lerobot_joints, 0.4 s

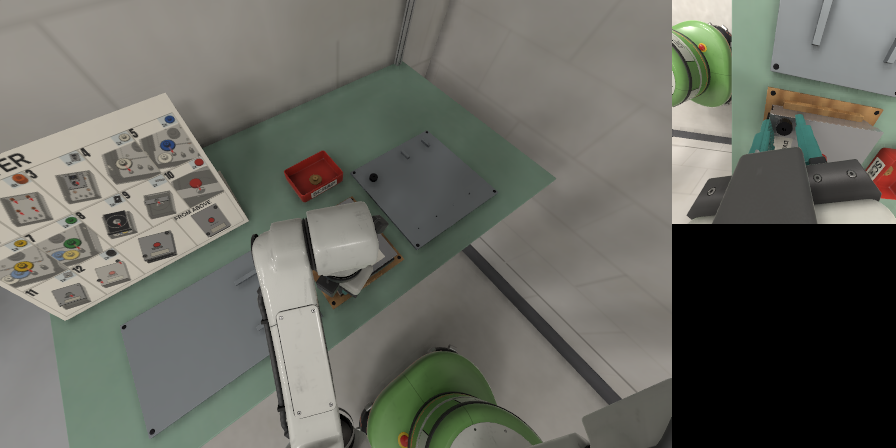R joints -104 42 99 133 -46 -116 -134, 580 93 57, 0 1 -100, 93 37 1, 33. Torso joints 510. Base. Head -34 64. Camera 493 160 542, 36 -25 -90, -57 -82 0
{"j1.pos": -103.6, "j2.pos": 41.6, "j3.pos": 98.6, "j4.pos": 132.7, "j5.pos": -46.2, "j6.pos": -115.7, "j7.pos": -133.9, "grip.pos": 35, "t1.pos": 510.2, "forward.pos": 0.0, "left.pos": 0.0, "turn_left.pos": 0.0, "pan.pos": -34.5, "tilt.pos": 64.1}

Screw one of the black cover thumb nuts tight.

{"j1.pos": -103.8, "j2.pos": 41.1, "j3.pos": 98.5, "j4.pos": 132.9, "j5.pos": -45.5, "j6.pos": -116.3, "j7.pos": -150.1, "grip.pos": 35, "t1.pos": 510.2, "forward.pos": 0.0, "left.pos": 0.0, "turn_left.pos": 0.0, "pan.pos": -34.5, "tilt.pos": 64.1}
